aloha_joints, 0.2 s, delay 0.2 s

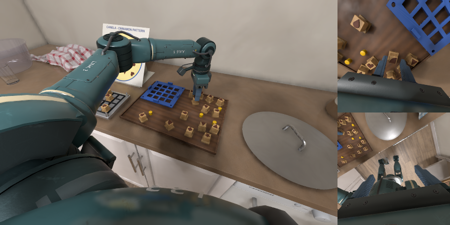R joints 161 28 -115 85 -30 109 -127, 323 -140 1361, 0 0 -100, 0 -100 0, 110. L joints 94 36 -99 70 -85 85 -16, 573 246 968, 0 0 -100, 76 65 0, 36. Torso joints 414. Base. Head 37 44. Camera 95 49 1346, 57 43 -70, 60 -80 0
[1.632, 0.626, -1.724, 1.217, -1.483, 1.479, -0.277, 0.33, 2.814, 0.481, -2.016, 1.486, -0.532, 1.904, -2.212, 1.00, 0.414, 0.000, 0.000, 0.000, 0.641, 0.773]

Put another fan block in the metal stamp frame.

[1.601, 0.634, -1.730, 1.234, -1.498, 1.440, -0.260, 0.33, 2.815, 0.481, -2.016, 1.486, -0.532, 1.904, -2.211, 1.00, 0.414, 0.000, 0.000, 0.000, 0.641, 0.773]
